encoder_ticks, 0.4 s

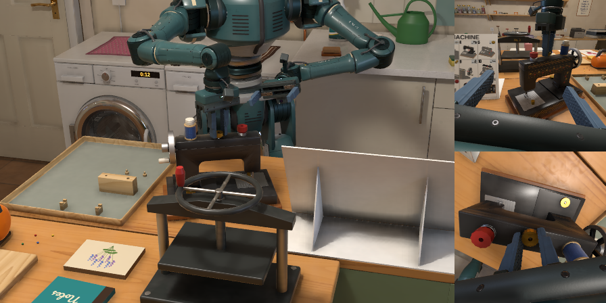R joints 82 40 -76 72 -99 97 -165, 565 -282 218, 0 0 -100, 27 -96 0, 24. L joints 65 27 -106 124 -35 -62 -95, 414 -72 229, 76 -64 -6, -64 -74 -21, 110. Torso joints 507. Base. Camera 2088 -742 888, -87 27 -42, 31 95 -3
2983,2507,1188,2865,925,3151,166,24,2785,2356,845,3461,1653,1337,970,110,507,0,0,2048

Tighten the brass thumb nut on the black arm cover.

2981,2507,1191,2866,923,3152,251,0,2785,2356,845,3461,1653,1337,970,110,507,0,0,2048
